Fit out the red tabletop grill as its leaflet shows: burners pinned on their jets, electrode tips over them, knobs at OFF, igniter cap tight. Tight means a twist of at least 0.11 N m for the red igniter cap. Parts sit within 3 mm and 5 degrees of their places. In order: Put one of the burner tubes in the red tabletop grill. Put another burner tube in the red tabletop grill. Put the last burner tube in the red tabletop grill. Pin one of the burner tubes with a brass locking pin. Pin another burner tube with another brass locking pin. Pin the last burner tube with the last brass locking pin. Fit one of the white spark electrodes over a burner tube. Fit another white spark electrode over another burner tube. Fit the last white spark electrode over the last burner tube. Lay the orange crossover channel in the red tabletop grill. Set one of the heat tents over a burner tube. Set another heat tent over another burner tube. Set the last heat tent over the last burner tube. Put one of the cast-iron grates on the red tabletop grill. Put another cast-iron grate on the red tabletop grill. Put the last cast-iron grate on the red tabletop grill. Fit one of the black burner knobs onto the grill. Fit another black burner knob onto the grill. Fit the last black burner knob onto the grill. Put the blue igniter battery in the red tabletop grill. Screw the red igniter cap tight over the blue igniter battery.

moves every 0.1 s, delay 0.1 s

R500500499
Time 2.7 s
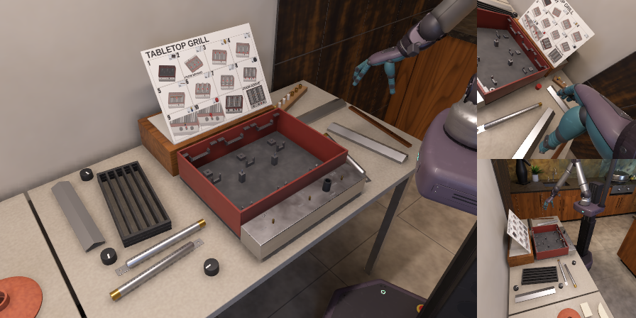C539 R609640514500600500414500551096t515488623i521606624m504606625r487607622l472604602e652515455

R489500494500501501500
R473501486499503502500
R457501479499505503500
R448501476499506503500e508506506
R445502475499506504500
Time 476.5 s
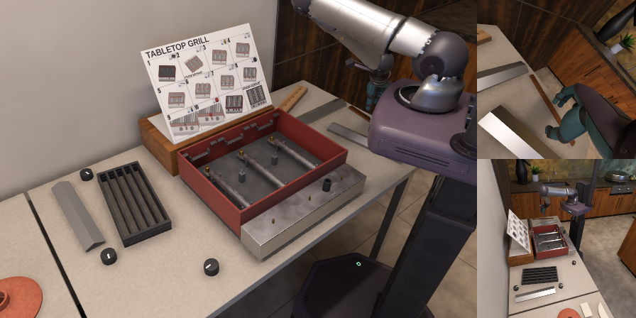C539 R626674545500600499559501581047t515516624i524578625m506578625r490540566l479539560e549567501

R531508516500523500500t500505500i500497500m500498500l500500499e528492527
R531509516500522500500t500499500i500499500r500500501l500500501e534488529
R525514515500518500500i501500500e531494527
R519522512500514499500i500501500e524506523
R512528509500511500500e515518517
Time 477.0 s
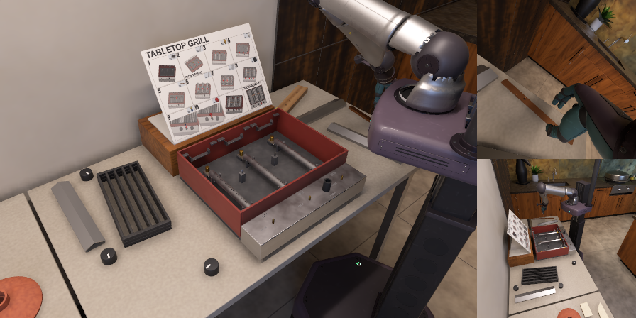C539 R637678551499600500579501561043t515518624i524575626m506576625r490540566l478539560e559565510

R509531506500509500500e510525514
R508527504500508500500m500501500l500500499e508523511
R507521503500506500500e507517509
R506514502e506511507
R503508501e504506504
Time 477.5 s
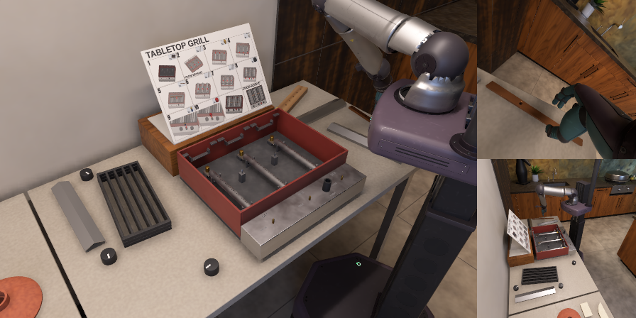C539 R641689554500600500587501550044t515517624i524576626m506576625r490540566l478539560e564572516

R502504500e502503502
Re501502501
hold
hold
hold
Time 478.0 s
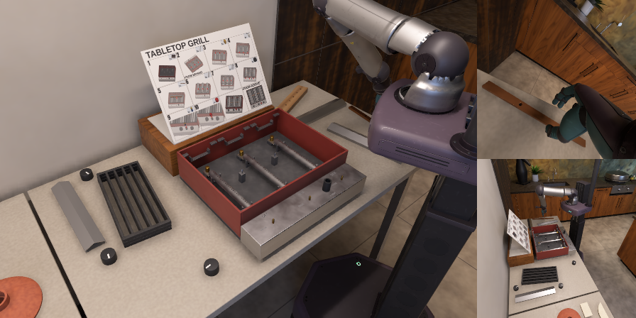C539 R642691555500600500587501549044t515517624i524576626m506577625r490540566l478539559e565574517

hold
hold
hold
hold
R500499498
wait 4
R500507500t500503500i500498500m500499500
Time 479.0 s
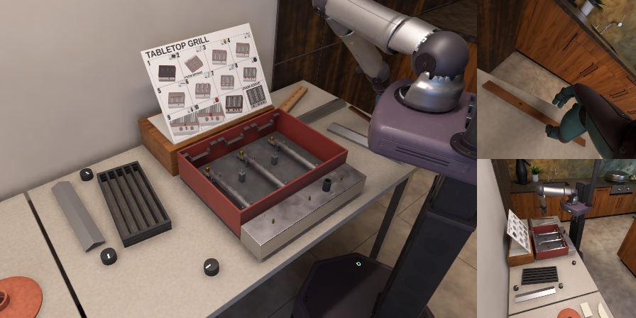C539 R642691554500600500587501549044t515517624i524576626m506577625r490540566l478539559e565574517

R499515501500501500500t500506499i500497499m500497499r500500498l501500498
R498521501t500505500i500495500m500495500r499500500l501500500
R498522501t500504500i500496500r500500501
R498519500t500498500i500500501m500499500r500500501
R499515499t500504500i500498500m500499500r500500499
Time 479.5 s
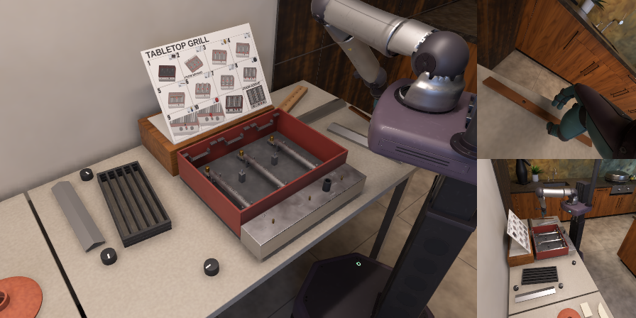C539 R641698555500600499588501548034t515523624i524571625m506572625r490540566l479539559e565579517

R500511499t500499500i500499500r500500499
R501509499t500504500i500497500m500498500
R501507500t500499500i500499500m500501500r500500501
R500506500m500499500
Rt500499500
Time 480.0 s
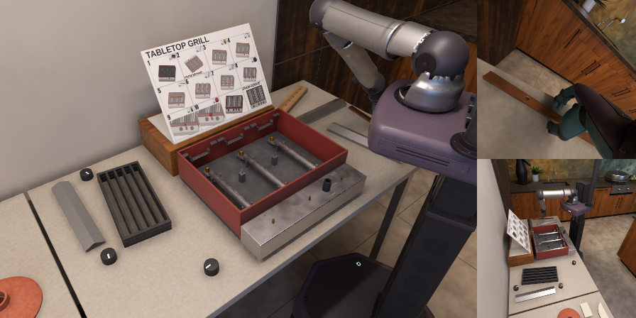C539 R641702555500600500588501548032t515524624i524570626m506572625r490540566l479539559e564584517

hold
hold
R501500499
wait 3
Rt500504500i500494500m500496500
hold
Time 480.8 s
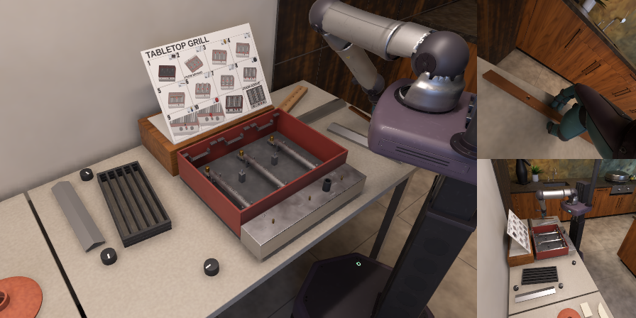C539 R641703555500600500588501548032t515523624i524570626m506571625r490540566l479539559e564586517

Rt500504500i500494500m500496500
Rt500504500i500494500m500496500
Rt500504500i500494500m500496500
Ri500496500m500496500
Rt500504500i500500499m500495500
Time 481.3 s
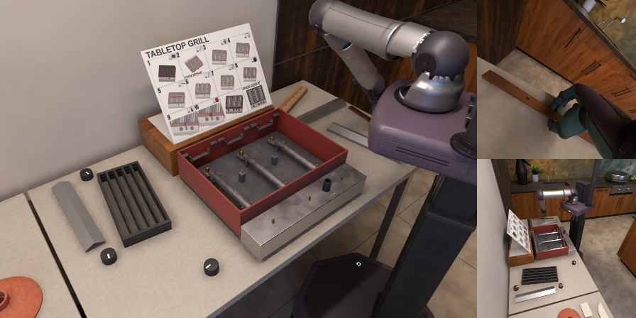C539 R641703555500600500588501548019t515529624i524561626m506564625r490540566l479539559e564586517

Rt500499500
Rm500495500
Rt500505499i500497500m500499499r500500499
Rt501514496i499493498m500495497r500500497l500500498
Rt502523493i498489497m500492496
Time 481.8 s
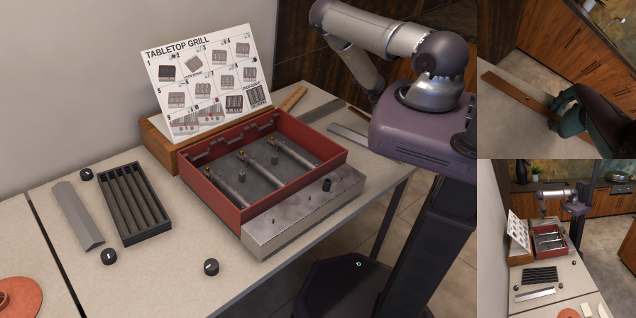C539 R641703555500600500588501548016t515530624i524560625m506560625r490540566l479539559e564586517

Rt502523492i498489496m499490495r500500497l501500497
Rr500500497
Ri498489496r500500497l501501497
Rr500500497
Rr500500497l500500498
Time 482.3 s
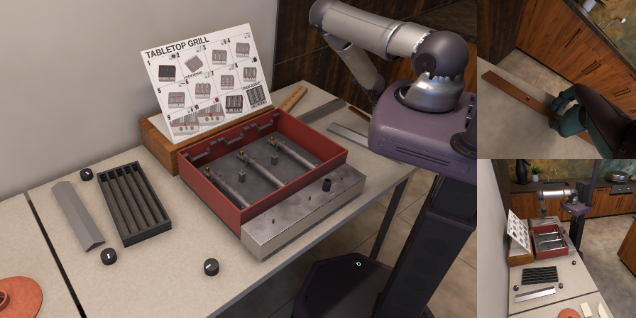C539 R641703555500600500588501548013t515532624i524560625m506560625r490540562l479539556e564586517

R501495499r500501497l500500498
R501491499
R501488499
R500488499i499491497m500493497r500501498l500501499
R500487499
